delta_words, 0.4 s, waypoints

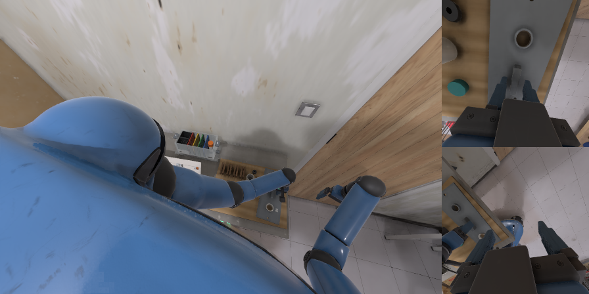R 516 720 181, 0 100 0, 79 0 -62, 94. L 317 881 291, -1 100 0, 94 0 -33, 36. Base. Head 38 55. Camera 936, 0 82 57, 100 0 0

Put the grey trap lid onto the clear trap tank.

L down 13 close 3 B500500500
